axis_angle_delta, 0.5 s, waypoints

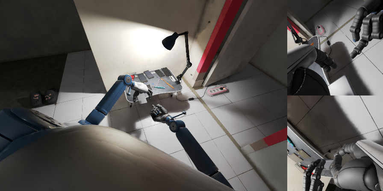R 663 234 346, 43 86 26, 12 23 -97, 0, tips 46 111 134, 41 156 172, 7 57 91, -14 54 83, -31 53 78. L 697 361 288, 0 -1 -100, -69 73 -1, 125, tips 22 5 176, 33 -139 178, 9 -143 178, -14 -57 94, -30 -56 85. Camera 123 38 1114, 57 31 -76, 47 -88 0

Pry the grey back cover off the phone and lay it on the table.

right position: 0.0 0.0 0.0; thumb: 0.0 0.1 0.0; index: 0.0 0.0 0.0; middle: 0.0 0.0 0.0; ring: 0.0 0.0 0.0; little: 0.0 0.0 0.0
left position: 0.1 -0.1 -0.9; rotation: 0.39 -0.76 0.52 0.6; gripper: 9.9; thumb: 0.0 -1.2 0.0; index: 0.0 1.4 0.0; middle: 0.0 1.5 0.0; ring: 0.0 0.0 0.0; little: 0.0 0.0 0.0
